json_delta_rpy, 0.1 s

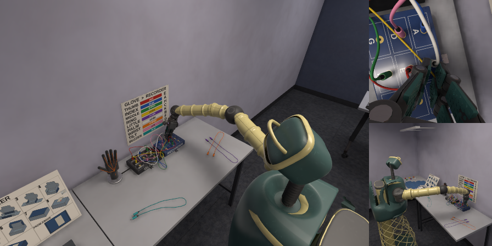R 1029 -297 80, 13 26 -96, 89 -46 -1, 11. Base. Camera -9 565 1152, 58 -58 -58, -70 -72 3

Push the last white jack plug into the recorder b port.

{"arm": {"position": {"x": 0.2, "y": -0.3, "z": -1.8}, "grip": 0.00}}
